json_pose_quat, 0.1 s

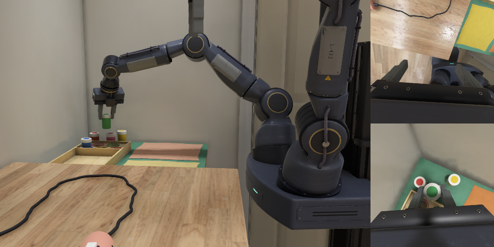R 665 -423 129, 19 -47 -86, -93 -37 0, 37. L 368 252 416, 0 0 -100, 0 -100 0, 110. Base. Camera 434 1077 362, -5 -98 -17, -100 5 0
{"right": {"position": [0.665, -0.423, 0.129], "rotation": [0.145, 0.798, -0.544, 0.217], "gripper": 0.037}, "left": {"position": [0.368, 0.252, 0.416], "rotation": [0.000, -1.000, 0.000, 0.001], "gripper": 0.110}, "base": [0.000, 0.000, 0.000]}

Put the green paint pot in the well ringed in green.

{"right": {"position": [0.644, -0.376, 0.127], "rotation": [0.145, 0.798, -0.545, 0.214], "gripper": 0.031}}
